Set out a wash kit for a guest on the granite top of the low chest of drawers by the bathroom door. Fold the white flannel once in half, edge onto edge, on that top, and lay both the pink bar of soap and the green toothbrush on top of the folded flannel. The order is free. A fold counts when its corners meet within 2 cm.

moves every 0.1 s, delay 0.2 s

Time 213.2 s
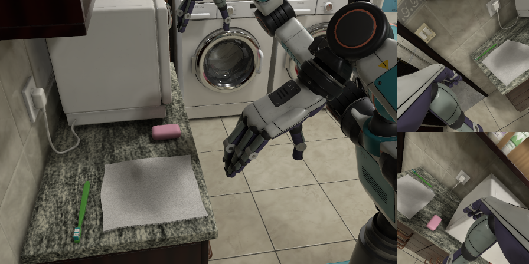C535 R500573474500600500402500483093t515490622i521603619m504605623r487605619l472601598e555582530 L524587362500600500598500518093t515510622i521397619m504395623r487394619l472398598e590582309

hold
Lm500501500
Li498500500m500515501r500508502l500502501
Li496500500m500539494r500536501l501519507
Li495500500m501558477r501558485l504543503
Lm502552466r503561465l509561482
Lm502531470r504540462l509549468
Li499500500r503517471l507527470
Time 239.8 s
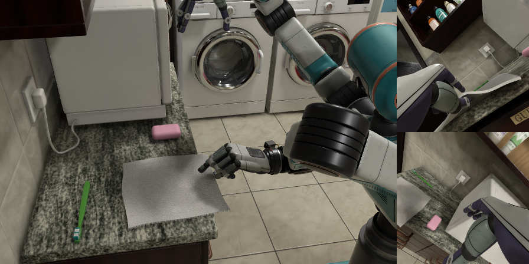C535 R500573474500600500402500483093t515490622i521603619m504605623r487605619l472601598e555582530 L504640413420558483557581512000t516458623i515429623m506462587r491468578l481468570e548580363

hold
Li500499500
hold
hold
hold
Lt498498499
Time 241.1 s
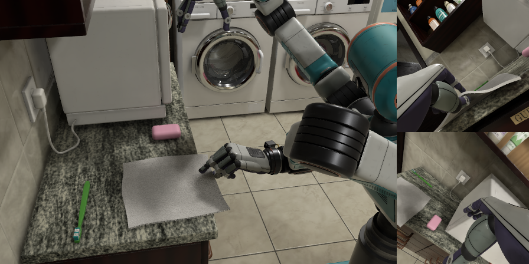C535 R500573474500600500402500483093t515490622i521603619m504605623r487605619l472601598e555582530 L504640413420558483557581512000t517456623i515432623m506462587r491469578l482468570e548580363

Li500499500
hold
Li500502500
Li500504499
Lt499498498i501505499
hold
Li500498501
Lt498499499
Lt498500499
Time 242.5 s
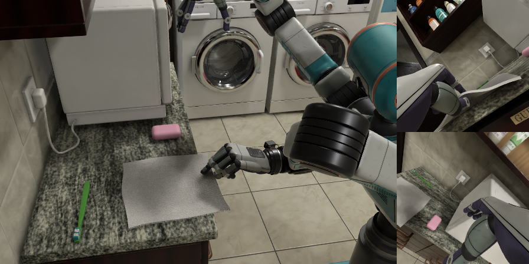C535 R500573474500600500402500483093t515490622i521603619m504605623r487605619l472601598e555582530 L504640413420558483557581512000t516458622i516438622m506463586r491469578l482468570e548580363

hold
hold
Li500502500
Li500505499
hold
Li500504499
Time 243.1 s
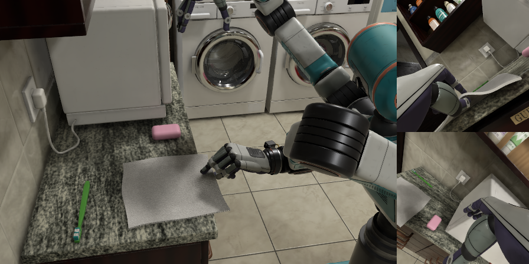C535 R500573474500600500402500483093t515490622i521603619m504605623r487605619l472601598e555582530 L504640413420558483557581512000t516459622i516438622m506463587r491469578l482468570e548580363

hold
hold
Li500501500
hold
hold
Li501504499
hold
hold
Li500502500
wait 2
Li500504499
hold
Li501504499
Li501504499
hold
L500499500500500499500
L498498500501500497500
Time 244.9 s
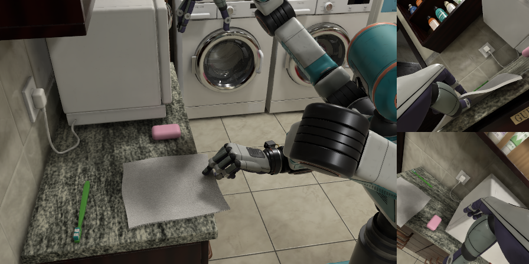C535 R500573474500600500402500483093t515490622i521603619m504605623r487605619l472601598e555582530 L504640413420558483557581512000t516461623i517444621m506463587r491469578l482468570e548580363

L496497499502500493500i500504499e507492489
L494495498502500489500
L493493498502500487500t500493498i501505499
L491493498503500485500t501485494i502512496m501502496r500501497l501500498
L490493498503500484500t502478490i503519493r500501496l502501496
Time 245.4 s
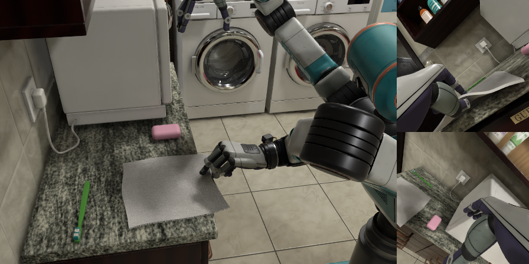C535 R501573474500600500402500483093t515490622i521603619m504605623r487605619l472601598e555582530 L503640412427566484565575514000t516461623i517444621m506463587r491469578l482468570e551578358

L490493498503500484500t502477489i504521491m501502496r500501496e511495480
L491493498503500485500t502476489m500502496r500501496l502500496
L492493498503501486500m500502496r500501496l501501496
L493495499503501488500m500502496r500501496l501501496
L494496499502500491500m500502496r500501496l501501496
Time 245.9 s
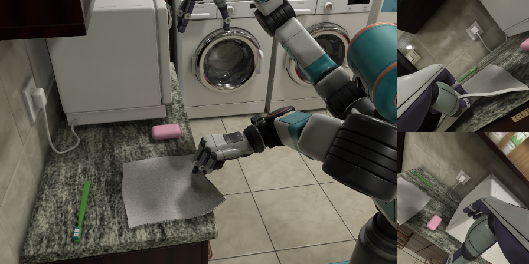C535 R500573474500600500402500483093t515490622i521603619m504605623r487605619l472601598e555582530 L498637411451587489585550518000t516460623i517445621m506465583r491470574l483469565e557575347

L497497500501500495500m500501496r500501496l501500497
Lm500501496r500501496
L500499499500500499500m501501496r500501496l500499498
Lm501501496r500500496
Lm500501496r500500496l500499498
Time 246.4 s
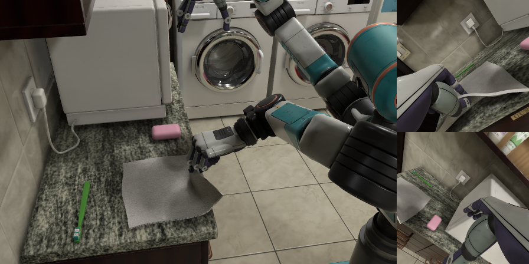C535 R500573474500600500402500483093t515490622i521603619m504605623r487605619l472601598e555582530 L496636411462592492590539519000t516460623i517445621m506466579r492472569l484470559e558576343

Lm500501496
Lm500501496r500500497
Lm500501496
Lm500501496
L498499500501500498500m500501496r500499498
L496497499501499494500
L493495498502499490500e502499498
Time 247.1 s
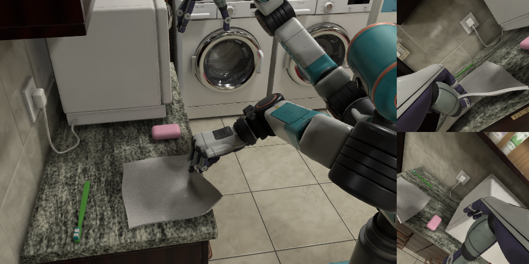C535 R500573474500600500402500483093t515490622i521603619m504605623r487605619l472601598e555582530 L496635411463592492590538519000t516460623i517445621m507467572r492472565l483469556e558576343

L491493498503499487500e501500498
L490493498503499485500e499502499
L490494498503500485500
L490494498503500485500
L489493497503499486500
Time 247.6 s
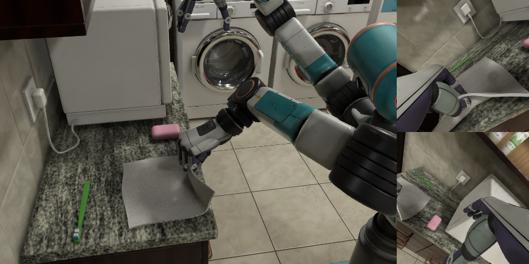C535 R501573474500600500402500483093t515490622i521603619m504605623r487605619l472601598e555582530 L492633410484599497596516522000t516460623i517445621m507468571r492471564l483469556e558577342

L489494498503499486500
L488495498503500485500
L486496497503500485500
L485497496503500486500
L484498496503499486500
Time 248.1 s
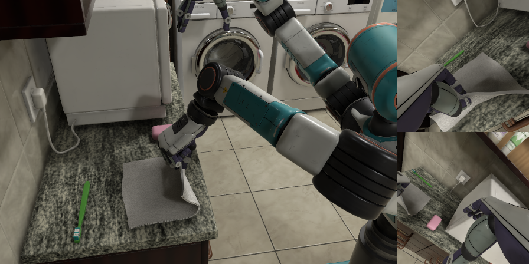C535 R501573474500600500402500483093t515490622i521603619m504605623r487605619l472601598e555582530 L487630409510599502597490523000t516460623i517445621m507468571r492471564l483469556e554581344

L482499496503499486500e487509521
L474502495503500487500
L467506493503500489500
L467510492502500493500
L472511493500500497500
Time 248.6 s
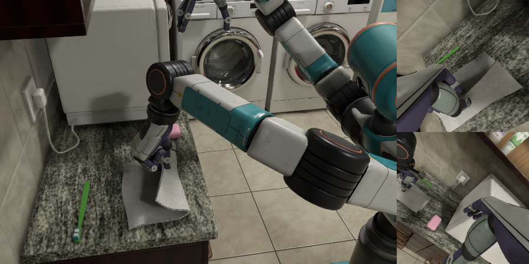C535 R501573474500600500402500483093t515490622i521603619m504605623r487605619l472601598e555582530 L476630406538592509589461522000t516460623i517445621m507468571r492471564l483469556e546587355

L475511493
L476513494
L481514495500500503500
L487513497
L494508497499499502500
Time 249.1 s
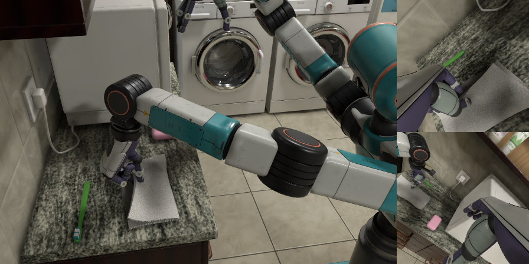C535 R500573474500600500402500483093t515490622i521603619m504605623r487605619l472601598e555582530 L461637403543590510587456521000t516460623i517445621m507468571r492471564l483469556e538598372

hold
L500499500
hold
hold
hold
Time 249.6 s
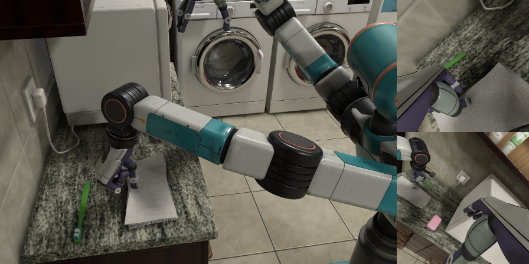C535 R501573474500600500402500483093t515490622i521603619m504605623r487605619l472601598e555582530 L459640402540591510588458522000t516460623i517445621m507468571r492471564l483469556e537601374

hold
Lt502477489
Lt501485493i502512496m500499503r500500503l500500502
Lt500500497i500499500m500498511r500501506l500500506
Lt499509499i498490502m500497510r499498508l499499512
Lt499509499i498488502m500497509r499499507l499500508
Lt499509501i498490502m500498508r500499505
Lt500504500i500497500r500499503l500499502
Lt500501500r500499503l501499502
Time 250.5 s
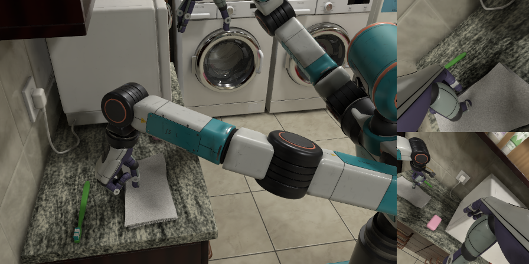C535 R500573474500600500402500483093t515490622i521603619m504605623r487605619l472601598e555582530 L459640402540591510588458522000t515467622i516438622m507465581r491470573l482469565e538601374

Lt500499500r500499503l500499504
Lr500499502
hold
hold
hold
hold
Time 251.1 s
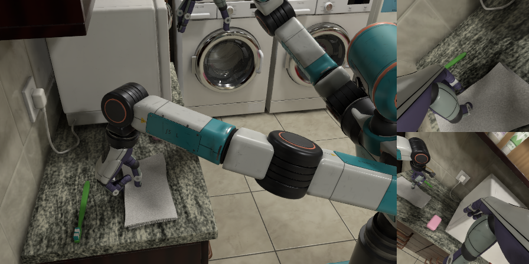C535 R500573474500600500402500483093t515490622i521603619m504605623r487605619l472601598e555582530 L459640402540591510588458522005t515470622i516435622m507464587r492469578l482468570e538601374

L496494499500500502500t500504500i499496501
L493488499499500505500t500508500i499493501
L492480499498501508500t500510500i499490501e502497498
L493475500498502509500t500511500i500489500e503493496
L498480507500507508500t500511500i500489500
L504487516501513506500t500512500i500489499
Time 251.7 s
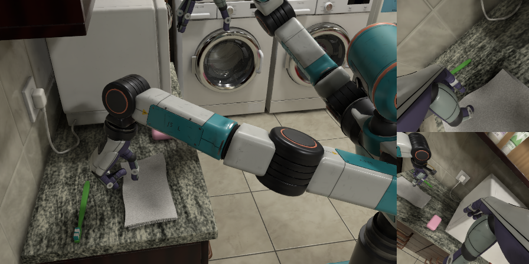C535 R500573474500600500402500483093t515490622i521603619m504605623r487605619l472601598e555582530 L456636402534594508591465522015t515476622i515428623m507464587r492469578l482468570e538600375

L507494520502516504500t500512500i500489499
L508498522503518503500
L508499523503518502500
L509498523502518502500
L509498524502518503500
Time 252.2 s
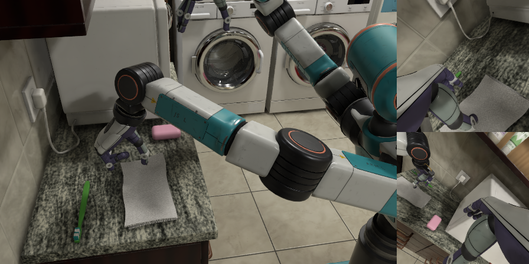C535 R500573474500600500402500483093t515490622i521603619m504605623r487605619l472601598e555582529 L457630411525597502597475495041t515494622i515411622m507464587r492469578l482468570e539597369

L509498523503518503500
L509498522503518502500
L509498522502518502500
L509498523502518503500e500502503
L510498523502518503500e500501504
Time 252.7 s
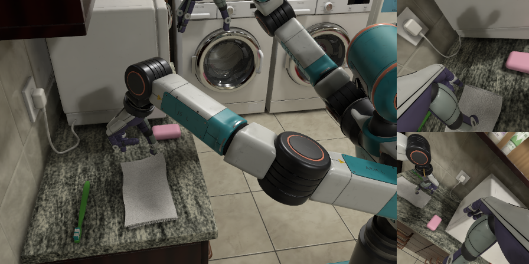C535 R500573474500600500402500483093t515490622i521603619m504605623r487605619l472601598e555582529 L462629423520598498590481462042t515495622i515411622m507464587r492469578l482468570e538599369

L510498522502518503500e499503505
L509498523503518503500e498502508
L508499522503518503500e499502508
L510497522503518503500
L510498523502518503500
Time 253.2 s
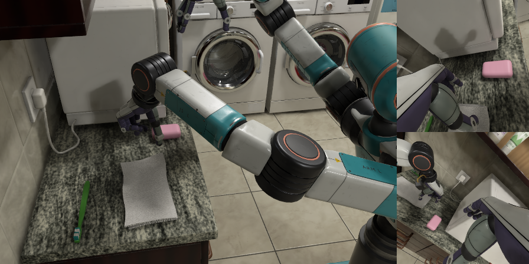C535 R500573474500600500402500483093t515490622i521603619m504605623r487605619l472601598e555582530 L466628436513599496573488432042t515495622i515411622m507464587r492469578l482468570e538600372

L509498522502518503500e499501515
L509498523502518503500e501499517
L509498522502518503500e502497519
L509498522502518503500
L509498522503518503500
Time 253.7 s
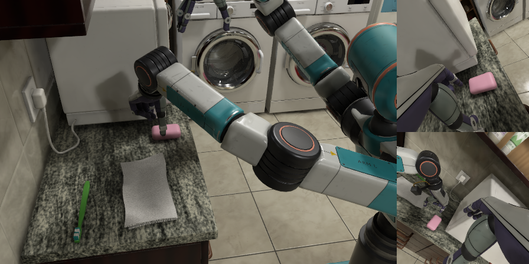C535 R501573474500600500402500483093t515490622i521603619m504605623r487605619l472601598e555582530 L470627447507600497548494413042t515495622i515411622m507464587r492469578l482468570e538601379

L509504521503517503500
L508510519502515503500
L505515512501510502500
L502517505
L501511500
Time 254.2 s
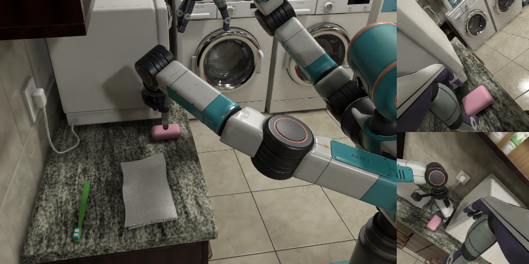C535 R500573474500600500402500483093t515490622i521603619m504605623r487605619l472601598e555582530 L474630460500600500516500401042t515495622i515411622m507464587r492469578l482468570e538603390

L501504499500500500500
hold
L500499500
hold
hold
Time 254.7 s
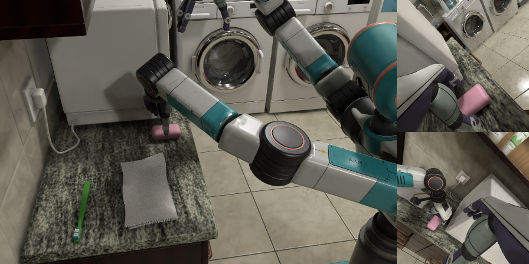C535 R500573474500600500402500483093t515490622i521603619m504605623r487605619l472601598e555582530 L474634460500600500514500401042t515495622i515411622m507464587r492469578l482468570e537606389

L501507501500499500500
L501515502500497500500
L501518501
L501516501e499506491
L501510500
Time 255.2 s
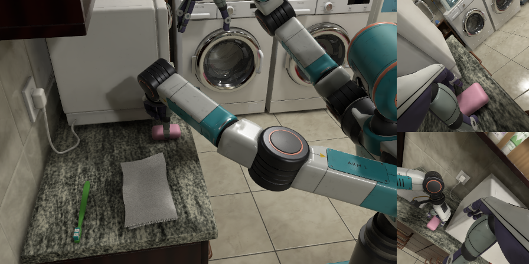C535 R500573474500600500402500483093t515490622i521603619m504605623r487605619l472601598e555582530 L474639461500600500517500401042t515495622i515411622m507464587r492469578l482468570e536608387

hold
hold
Lt500498500i500502500
Lt500495500i500505501
hold
Li500506501
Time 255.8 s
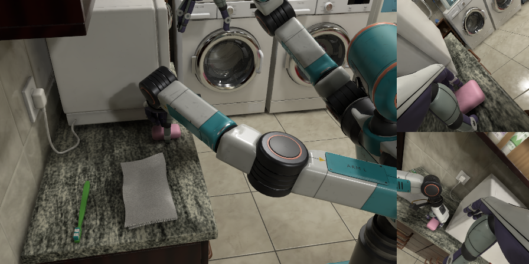C535 R500573474500600500402500483093t515490622i521603619m504605623r487605619l472601598e555582530 L475642461500600500517500401041t515494622i515412622m507464587r492469578l482468570e536610385

Li500506500
Li500504500
Lt500499500i500503500
Lt500497500i500505500
Lt500496500i500506500
Lt500496500
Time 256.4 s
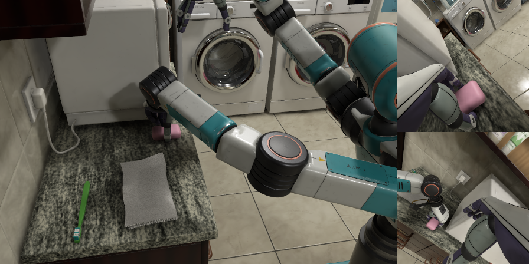C535 R500573474500600500402500483093t515490622i521603619m504605623r487605619l472601598e555582530 L475642461500600500517500401032t515489622i515420623m507464587r492469578l482468570e536610385

Li500502500
Lt501490499i501509500m500501497r500501497l501500499
Lt502484497i502517498m500502496r500501496l502501496
Lt502482496i502520497m500502496r500501496
Lt502479495i502523496m500502496r500501496l502501496
Lt502477495i502521496m500502496r500501496l502500496
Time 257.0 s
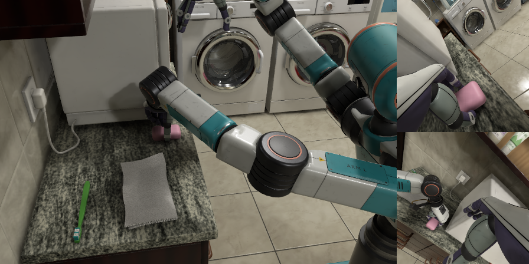C535 R500573474500600500402500483093t515490622i521603619m504605623r487605619l472601598e555582530 L475642461500600500517500401027t515486622i515423623m507465585r492469577l482468569e536610385

Lt501478496m500502496r500501496l501501496
Lm500501496r500501496l501501496
Lm500501496r500501496l500501496
L500498500i502521497m500501496r500501496
L500491500m500501496r500501496
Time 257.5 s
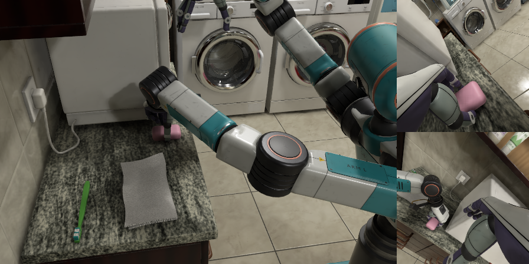C535 R500573474500600500402500483093t515490622i521603619m504605623r487605619l472601598e555582530 L475642461500600500517500401025t515486622i515425623m507468579r492471571l484470562e536610385

L500482500500499500500m500500496r500501496l500499498
L500472498500497500500
L500468495500494500500
L499477490500489500500m500499498r500499497
L498489486500485500500
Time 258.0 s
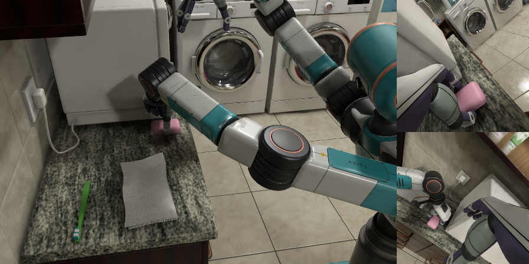C535 R500573474500600500402500483093t515490622i521603619m504605623r487605619l472601598e555582530 L474637461500600500518500402025t515487622i515425623m507469573r492472567l483470558e537606387

L497496484500483500500e500490473
L497498485500483500500e503489474
L498498485501483500500
L498499484500483500500
L498499484500482500500
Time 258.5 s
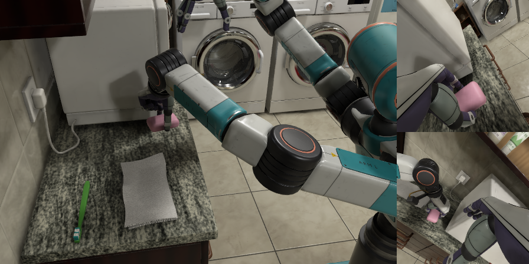C535 R500573474500600500402500483093t515490622i521603619m504605623r487605619l472601598e555582530 L473629454500600500545500410025t515487622i515425623m507468571r492471564l483469557e538600376

L498498485500482500500
L497498485500483500500
L497499485500483500500e507486489
L498499485500482500500
L498498484500482500500
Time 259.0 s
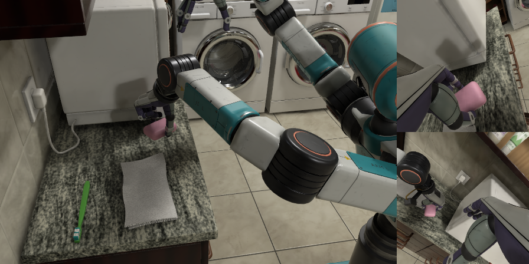C535 R500573474500600500402500483093t515490622i521603619m504605623r487605619l472601598e555582530 L472629445500600500572500430025t515487622i515425623m507468571r492471564l483469557e540595366

L497498484500483500500
L497498485500482500500
L498498485499482500500
L498498485499483500500
L497499485500483500500e507488500
